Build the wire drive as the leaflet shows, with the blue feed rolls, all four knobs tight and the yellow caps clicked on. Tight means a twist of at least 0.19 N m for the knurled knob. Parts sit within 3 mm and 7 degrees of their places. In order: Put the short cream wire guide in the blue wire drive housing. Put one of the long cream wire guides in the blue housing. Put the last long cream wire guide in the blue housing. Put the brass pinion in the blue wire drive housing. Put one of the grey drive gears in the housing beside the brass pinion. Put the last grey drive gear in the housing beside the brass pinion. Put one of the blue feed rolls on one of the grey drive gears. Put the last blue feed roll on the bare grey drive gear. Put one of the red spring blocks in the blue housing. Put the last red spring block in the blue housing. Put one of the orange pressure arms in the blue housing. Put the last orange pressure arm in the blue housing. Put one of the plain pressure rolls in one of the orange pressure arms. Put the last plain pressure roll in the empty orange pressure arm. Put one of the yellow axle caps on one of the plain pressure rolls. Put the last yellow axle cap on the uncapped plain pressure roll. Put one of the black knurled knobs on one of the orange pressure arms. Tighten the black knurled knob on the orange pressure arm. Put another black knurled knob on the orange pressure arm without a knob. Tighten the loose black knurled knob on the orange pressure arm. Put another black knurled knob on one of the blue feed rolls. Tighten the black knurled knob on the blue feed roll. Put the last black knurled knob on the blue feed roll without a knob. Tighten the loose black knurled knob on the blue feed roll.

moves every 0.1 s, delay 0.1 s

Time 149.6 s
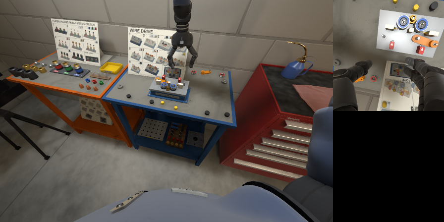C551 R527596417508600497401509515085t500445676i515553678m485553678e596474347

R552497530501487499500
R551499532501487499500e518514502
R551502532501487499500e519519505
R549508533501487498500e513519507
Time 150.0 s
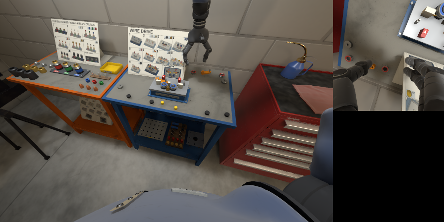C551 R549595430509600500400509496085t500445676i515553678m485553678e604475345

R546513534502487498500e513527512
R538524531502489499500e512532514
R531534524501491499500e512537515
R521535516501494499500e511537515
